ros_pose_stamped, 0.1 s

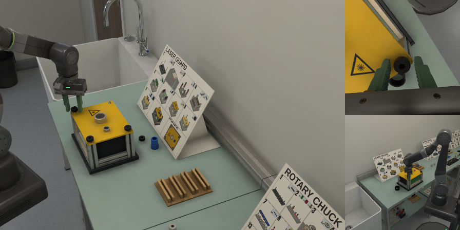R 389 -24 1028, 0 0 -100, -60 80 0, 38. Base. Camera -313 -1235 1923, 59 58 -57, 69 -72 -1
pose: {position: {x: 0.3891, y: -0.0238, z: 1.0280}, orientation: {x: 0.316, y: -0.949, z: 0.000, w: 0.001}}
gripper: {position: 0.0376}
base: {forward: 0.0000, left: 0.0000, turn_left: 0.000}

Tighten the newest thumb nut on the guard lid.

pose: {position: {x: 0.3887, y: -0.0240, z: 1.0276}, orientation: {x: 0.511, y: -0.860, z: 0.000, w: 0.001}}
base: {forward: 0.0000, left: -0.0002, turn_left: 0.000}
